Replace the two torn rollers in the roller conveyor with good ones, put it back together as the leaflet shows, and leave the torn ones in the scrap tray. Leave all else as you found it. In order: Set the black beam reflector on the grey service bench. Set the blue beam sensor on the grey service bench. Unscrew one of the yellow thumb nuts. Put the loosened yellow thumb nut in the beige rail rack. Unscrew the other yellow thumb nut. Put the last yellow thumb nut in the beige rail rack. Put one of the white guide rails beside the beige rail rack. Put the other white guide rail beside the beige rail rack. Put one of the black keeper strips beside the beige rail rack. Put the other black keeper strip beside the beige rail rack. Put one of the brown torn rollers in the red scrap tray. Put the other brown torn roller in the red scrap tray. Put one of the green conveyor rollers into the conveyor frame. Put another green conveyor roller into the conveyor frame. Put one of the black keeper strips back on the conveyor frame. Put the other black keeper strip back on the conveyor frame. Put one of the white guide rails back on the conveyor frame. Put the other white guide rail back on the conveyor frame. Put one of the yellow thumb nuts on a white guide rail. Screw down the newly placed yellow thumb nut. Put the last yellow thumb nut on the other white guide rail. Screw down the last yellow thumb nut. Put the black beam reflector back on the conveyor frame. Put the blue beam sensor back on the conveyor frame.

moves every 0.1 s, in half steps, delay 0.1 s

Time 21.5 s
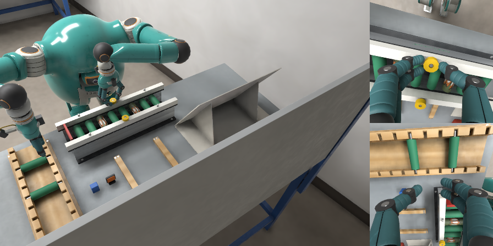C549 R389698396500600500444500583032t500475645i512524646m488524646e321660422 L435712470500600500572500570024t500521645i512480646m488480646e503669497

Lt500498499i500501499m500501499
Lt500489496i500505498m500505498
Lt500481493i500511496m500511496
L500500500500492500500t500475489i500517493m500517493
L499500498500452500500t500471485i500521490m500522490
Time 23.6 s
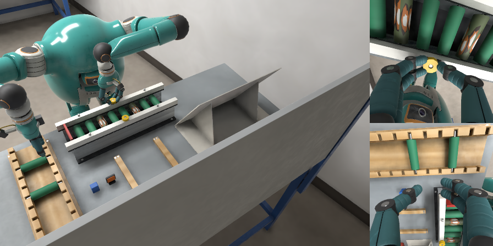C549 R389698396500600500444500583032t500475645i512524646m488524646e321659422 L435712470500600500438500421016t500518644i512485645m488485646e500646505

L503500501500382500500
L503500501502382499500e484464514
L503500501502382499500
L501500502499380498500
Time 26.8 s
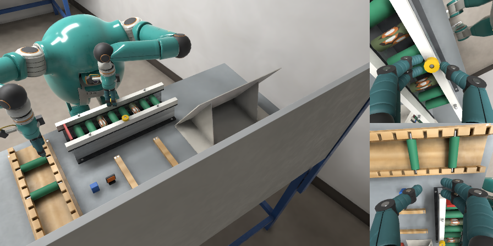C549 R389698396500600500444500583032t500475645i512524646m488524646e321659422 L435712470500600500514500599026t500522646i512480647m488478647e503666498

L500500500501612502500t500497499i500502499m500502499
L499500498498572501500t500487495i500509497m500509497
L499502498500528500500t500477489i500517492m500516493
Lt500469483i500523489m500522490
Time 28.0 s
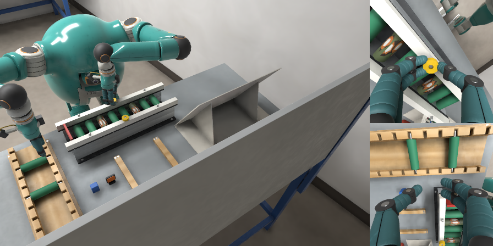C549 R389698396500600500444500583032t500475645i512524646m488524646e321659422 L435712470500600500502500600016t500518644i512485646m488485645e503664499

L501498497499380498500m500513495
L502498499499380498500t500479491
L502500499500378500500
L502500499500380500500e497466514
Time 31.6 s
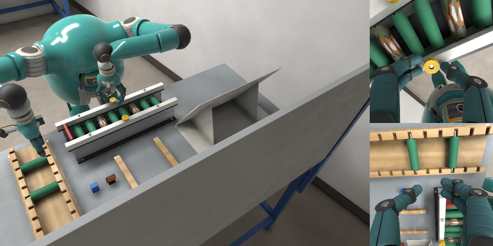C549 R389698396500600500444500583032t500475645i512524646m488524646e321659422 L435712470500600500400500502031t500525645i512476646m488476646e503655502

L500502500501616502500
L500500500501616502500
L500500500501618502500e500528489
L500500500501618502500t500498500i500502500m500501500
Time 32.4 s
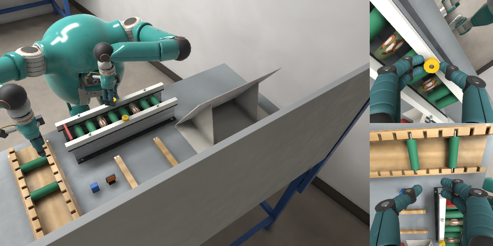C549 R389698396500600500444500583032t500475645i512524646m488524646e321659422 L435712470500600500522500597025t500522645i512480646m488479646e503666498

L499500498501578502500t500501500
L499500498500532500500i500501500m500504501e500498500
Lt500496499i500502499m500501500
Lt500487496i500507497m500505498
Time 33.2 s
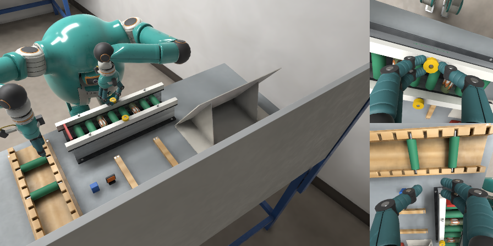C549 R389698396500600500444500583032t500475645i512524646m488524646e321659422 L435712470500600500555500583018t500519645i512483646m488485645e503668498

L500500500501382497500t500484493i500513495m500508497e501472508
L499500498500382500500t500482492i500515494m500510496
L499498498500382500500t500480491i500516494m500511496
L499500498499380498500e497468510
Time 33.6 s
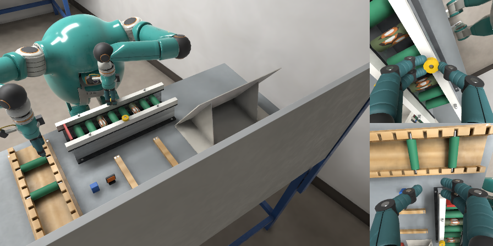C549 R389698396500600500444500583032t500475645i512524646m488524646e321659422 L435712470500600500482500598018t500519645i512484646m488485645e503663499

L499500498499380498500
L499498498499382498500
L501500497500382500500e498472511
L501500497500382500500
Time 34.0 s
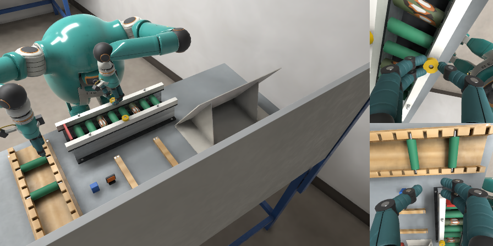C549 R389698396500600500444500583032t500475645i512524646m488524646e321659422 L435712470500600500412500547017t500519645i512484646m488485645e503657501

L502498499499380498500
L502500499499380498500e492464514
L502500499499382498500
L502500499500382500500
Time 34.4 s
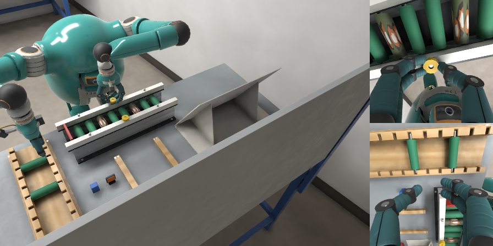C549 R389698396500600500444500583032t500475645i512524646m488524646e321659422 L435712470500600500408500460017t500519645i512484646m488485645e502650504

L502500499500382500500
L502500499502382499500e488466513
L502500499501382497500
L502500499499380498500
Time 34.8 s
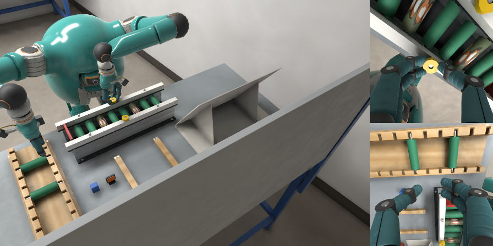C549 R389698396500600500444500583032t500475645i512524646m488524646e321659422 L435712470500600500474500403017t500518644i512484646m488485645e500644506

L503500501499380498500e485464516
L503500501500382500500
L500500500500382500500t500484494i500514495m500510497
L500500500501382497500t500493498i500506498m500504499
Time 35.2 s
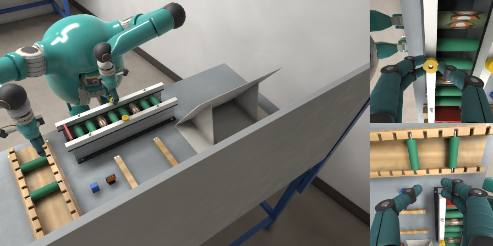C549 R389698396500600500444500583032t500475645i512524646m488524646e321659422 L435712470500600500560500420017t500518644i512484646m488485645e496636509

L500500500501384497500t500501500i500499500m500499500e476462515
L500500500500422500500t500502500i500498500m500498500
Lt500503500i500498500m500497500
L500500500500534500500t500503500i500497500m500497500
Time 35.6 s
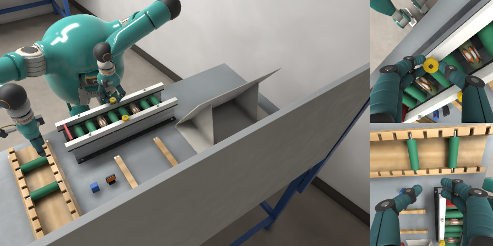C549 R389698396500600500444500583032t500475645i512524646m488524646e321659422 L435712470500600500599500484021t500521645i512482646m488483646e492629512

L500500500500588500500
L502502499500614500500t500501500i500497500m500497500e523532487
L500500500501618502500t500501500i500497500m500497501
L498500501501618502500m500497501
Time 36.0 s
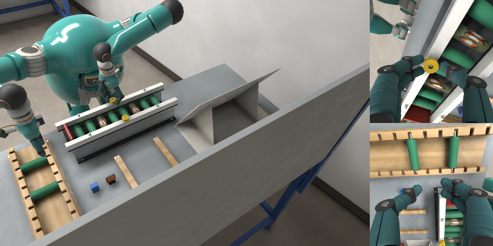C549 R389698396500600500444500583032t500475645i512524646m488524646e321659422 L435712470500600500578500437027t500523645i512479647m488480646e495634510

L500500500499618503500t500501500m500497501e517532487
L501500502500618500500i500499500
L500500500500618500500
L500502500501618502500
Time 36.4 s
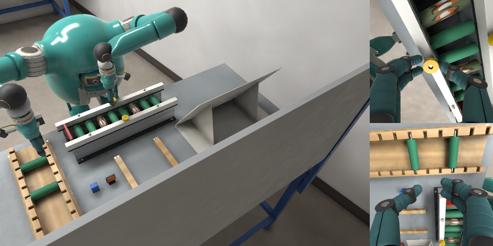C549 R389698396500600500444500583032t500475645i512524646m488524646e321659422 L435712470500600500500500400031t500524645i512477647m488477647e499641507

L500500500501618502500t500501500e511530490
L500500500498620501500
L500500500498620501500
L500500500501618502500e504528488
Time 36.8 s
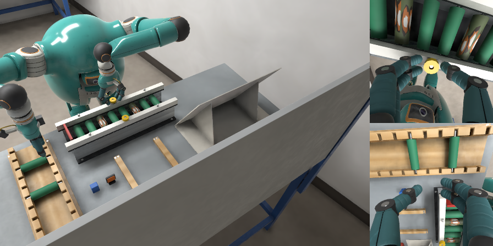C549 R389698396500600500444500583032t500475645i512524646m488524646e321660422 L435712470500600500421500438032t500525645i512476647m488477647e501649504

L500500500501618502500
L500500500500618500500
L500502500500618500500e502528489
L498500501501618502500
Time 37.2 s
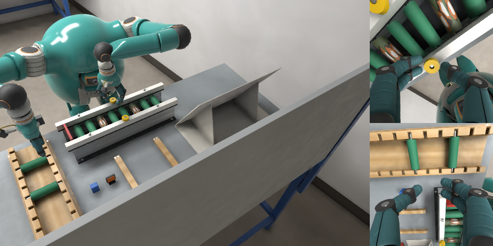C549 R389698396500600500444500583032t500475645i512524646m488524646e321659422 L435712470500600500403500523032t500525645i512476647m488477647e503656502

L500500500501618502500
L500500500500618500500e500526489
L500502500500618500500t500498500i500503500m500503500
L500502500501618502500t500496500i500505500m500505500e502524493
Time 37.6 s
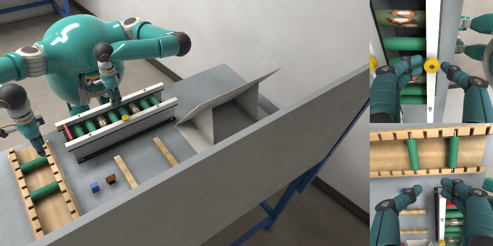C549 R389698396500600500444500583032t500475645i512524646m488524646e321659422 L435712470500600500457500590032t500525645i512476647m488477647e503662499

L500500500501618502500i500505500m500505500
L500498500500620500500t500496500i500505500m500505500
L500500500500616500500t500496500i500505500m500504500
L499502498501578502500t500496500m500503500e499512496
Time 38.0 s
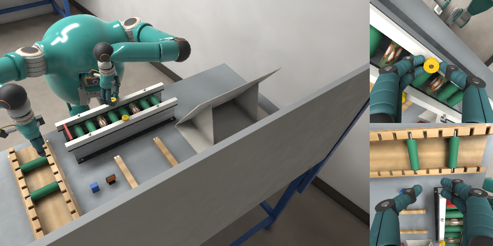C549 R389698396500600500444500583032t500475645i512524646m488524646e321659422 L435712470500600500544500590023t500521645i512481647m488482647e503668497

L499500498500530500500t500495498i500504498m500504498
L500500500500506500500t500486495i500509496m500510496
Lt500482492i500512495m500513495
Lt500486494i500508497m500510496
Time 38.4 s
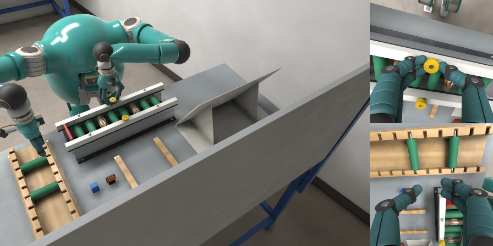C549 R389698396500600500444500583032t500475645i512524646m488524646e321659422 L435712470500600500572500569019t500520645i512485646m488484646e503670497

L500500500500496500500t500484494i500511497m500512496
L499500498499460498500t500483493i500512496m500514495
L499498498499412498500
L500500500500388500500t500481492i500512495m500514495
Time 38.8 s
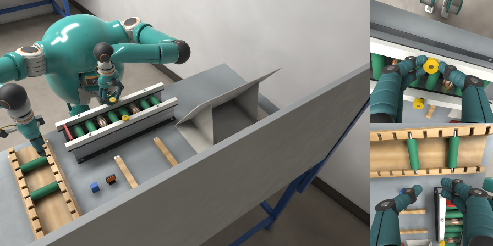C549 R389698396500600500444500583032t500475645i512524646m488524646e321659422 L435712470500600500563500577018t500519645i512485646m488484646e503669497

L500500500500382500500t500480491i500513494m500515494
L499498498499380498500e501468508
L499500498499380498500i500513495
L500500500500382500500
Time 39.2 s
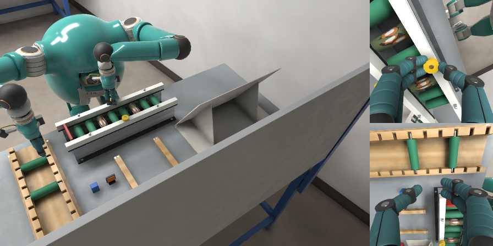C549 R389698396500600500444500583032t500475645i512524646m488524646e321659422 L435712470500600500481500598017t500519645i512486646m488485646e503664499

L500498500500382500500e500470513
L501500497499382498500
L501500497499382498500
L502498499500380500500e493468511
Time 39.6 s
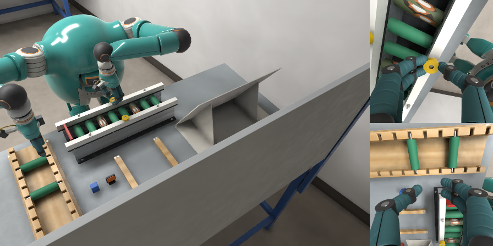C549 R389698396500600500444500583032t500475645i512524646m488524646e321660422 L435712470500600500412500547017t500519645i512485646m488485646e503657501

L502500499500380500500
L502500499499382498500
L502500499499382498500e492468512
L502500499500382500500
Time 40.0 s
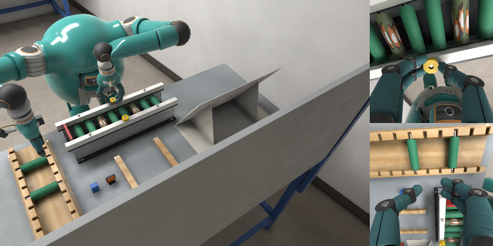C549 R389698396500600500444500583032t500475645i512524646m488524646e321659422 L435712470500600500413500450017t500519644i512485646m488485646e501649504

L502500499500380500500
L502500499502380499500e488466513
L502500499501382497500
L502500499499382498500
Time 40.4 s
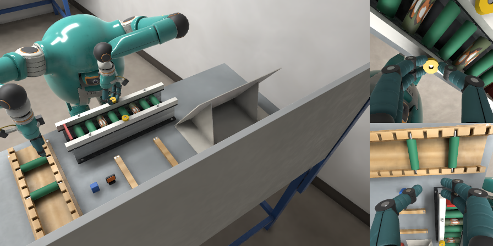C549 R389698396500600500444500583032t500475645i512524646m488524646e321659422 L435712470500600500475500403017t500519644i512485646m488485646e500644506

L502500499499382498500
L502500499500382500500e482464515
L502500499500382500500t500483493i500512495m500513495
L500500500499382498500t500493497i500505498m500506498
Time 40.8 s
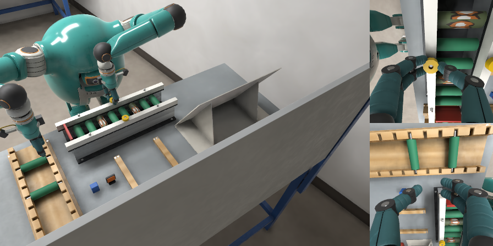C549 R389698396500600500444500583032t500475645i512524646m488524646e321659422 L435712470500600500559500420017t500518644i512485646m488485646e496636509

L500500500501384497500t500501500i500499500m500499500
L500500500500422500500t500502500i500498500m500498500
L500500500500472500500t500503500i500497500m500497500
L502500499500532500500t500503500i500497500m500497500e504506499
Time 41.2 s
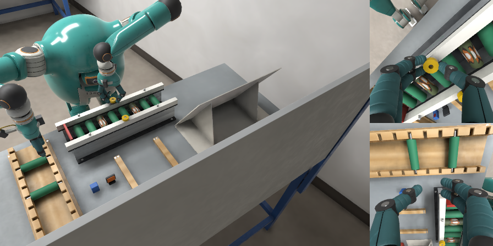C549 R389698396500600500444500583032t500475645i512524646m488524646e321659422 L435712470500600500599500484021t500521645i512483646m488483646e493630512

L500500500500584500500t500503500i500497500m500497500
L500500500501610502500t500500499
L500500500501616502500t500499500i500497500m500497500e520532486
L500500500500614500500t500501501i500497500m500497500
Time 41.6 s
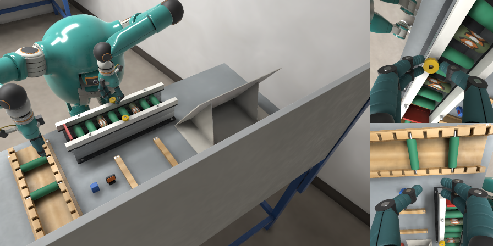C549 R389698396500600500444500583032t500475645i512524646m488524646e321660422 L435712470500600500579500439027t500523644i512480646m488479646e495635510

L500500500500614500500i500497500
L500502500501616502500
L500500500501616502500e513530489
L500500500500614500500t500501500
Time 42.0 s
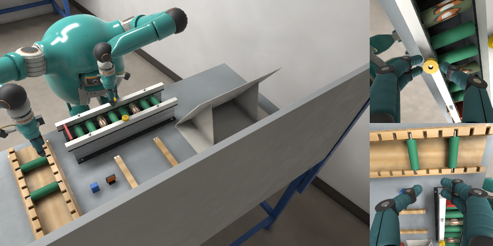C549 R389698396500600500444500583032t500475645i512524646m488524646e321659422 L435712470500600500504500400031t500524645i512477646m488477646e499642507

L498500501498614501500
L498502501501614502500e511528490
L500502500501614502500
L500500500501614502500
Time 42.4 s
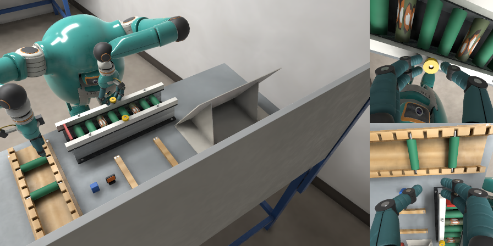C549 R389698396500600500444500583032t500475645i512524646m488524646e321659422 L435712470500600500426500432032t500525645i512476646m488477646e501648504

L500500500500614500500
L500500500500616500500e505526490
L500500500501614502500
L500500500501614502500
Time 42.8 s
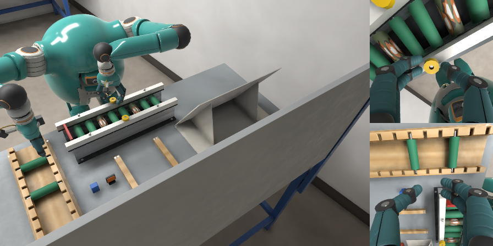C549 R389698396500600500444500583032t500475645i512524646m488524646e321659422 L435712470500600500401500513032t500525645i512476646m488477646e503655502

L500500500499614503500e501526491
L500500500498616501500
L500500500500614500500
L500500500500614500500e498526490
